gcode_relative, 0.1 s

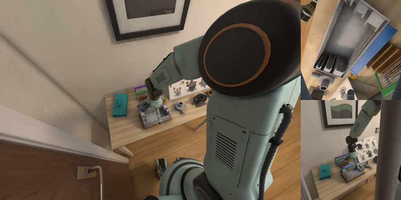R 367 167 933, 1 -1 -100, 95 30 1, 142, tips 0 -106 132, 92 53 133, -92 53 132. Base. Camera 43 206 1523, 56 -3 -83, -5 -100 0

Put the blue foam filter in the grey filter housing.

G91 G1 X0.0 Y0.2 Z-7.5 A0.0 B0.2 C0.0 S142.1
